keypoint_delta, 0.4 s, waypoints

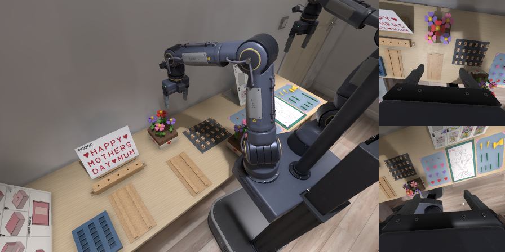R 540 402 936, 0 100 0, 89 0 45, 110. L -35 571 696, 0 100 0, 78 0 62, 90. Base. Camera 924, 3 73 69, 100 -4 0

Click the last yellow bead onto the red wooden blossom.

R500500500500500500500500500 L519477484501500499501499498 B500500500
